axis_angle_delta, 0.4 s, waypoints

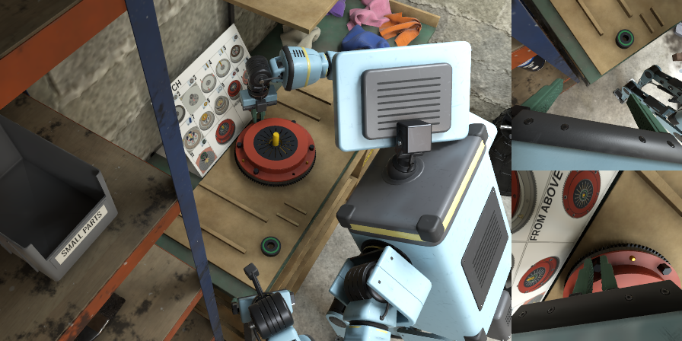R 642 -138 71, 0 0 -100, -68 -74 0, 14. L 288 398 154, 33 -35 -88, -72 -70 0, 110. Base. Camera 89 724 1237, 31 -48 -82, -84 -55 0

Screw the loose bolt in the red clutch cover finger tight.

right position: -0.1 -0.1 0.1; rotation: 0.00 0.00 -1.00 16.5; gripper: 2.9
left position: 0.0 0.0 0.0
base: 0.0 -0.1 0.0
